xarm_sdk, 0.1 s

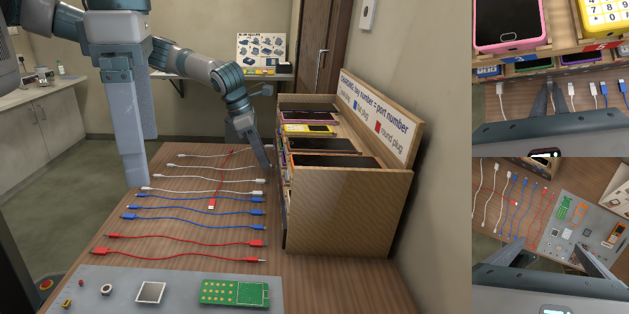R 465 -355 253, 0 0 -100, 0 -100 0, 128. L 737 -21 34, 39 -10 -92, -25 -97 0, 15. Camera 524 -717 416, 16 88 -45, 98 -18 0
right.set_servo_cartesian([465.2, -355.1, 253.0, -179.9, 0.0, 0.0])
right.set_gripper_position(850)
left.set_servo_cartesian([737.4, -20.7, 34.4, -179.9, -23.7, -14.6])
left.set_gripper_position(99)

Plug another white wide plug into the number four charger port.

right.set_servo_cartesian([465.1, -355.1, 253.0, -179.9, 0.0, 0.0])
left.set_servo_cartesian([739.5, -21.7, 34.2, -179.9, -23.7, -14.6])
left.set_gripper_position(0)
